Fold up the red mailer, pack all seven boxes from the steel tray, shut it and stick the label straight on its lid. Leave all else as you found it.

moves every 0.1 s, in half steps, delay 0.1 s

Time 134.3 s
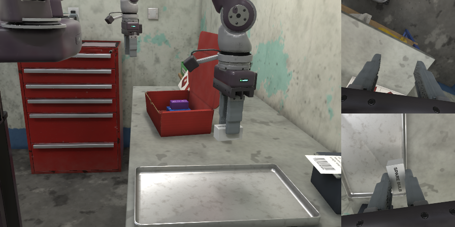C519 R531560405501600500476500597026e493447412 L460548571500600500462500592060e441425552

R398494521
R430498550
R467500580501498503500
R503500597
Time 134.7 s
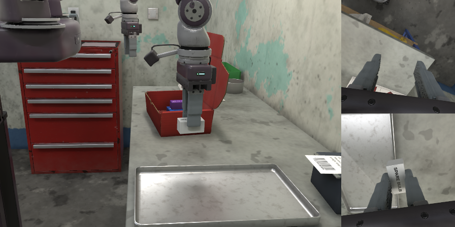C519 R513560412500600499476501597026e485438414 L460547571500600500462500592060e441425553

R528498601
R532498603
R526500605
R517502606
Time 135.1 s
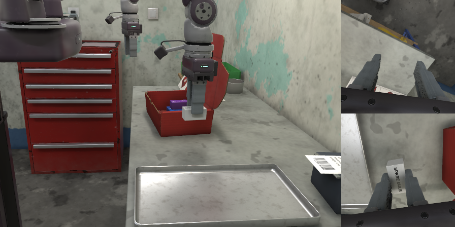C519 R518560435499600499475501597026e487439429 L460548571500600500462500592060e441425552

R509504609
R504506609
R500506609
R500504609
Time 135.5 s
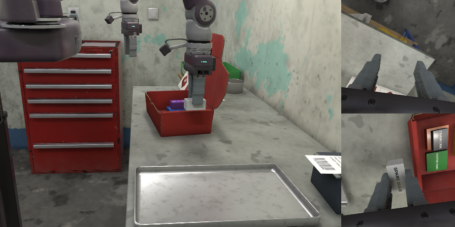C519 R519561458500600499475501597026e487443444 L460548571500600500462500592060e441425552

R499504606
R497504588503500499500
R497504565
R498502535
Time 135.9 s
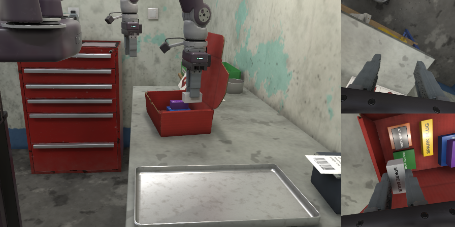C519 R518562479500600499475501597026e485447457 L460548571500600500462500592060e441425552

hold
hold
hold
hold
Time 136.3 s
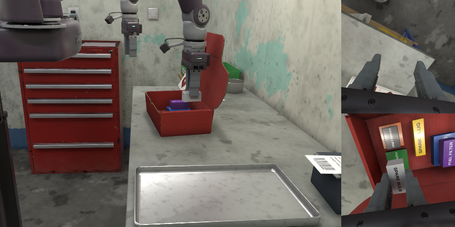C519 R518563482500600500475500597026e484448460 L460548571500600500462500592060e441425552

hold
R501498498
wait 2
R499500497
hold
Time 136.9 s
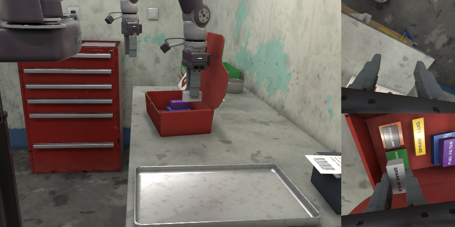C519 R519563482500600500475500597026e484448460 L460548571500600500462500592060e441425552

hold
R499536497
R499572497
R499574497
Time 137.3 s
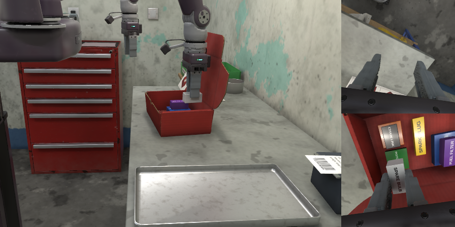C519 R519566482500600500475500597026e485451460 L460548571500600500462500592060e441425552

R498558499
R498538499
R497520496
R497508496
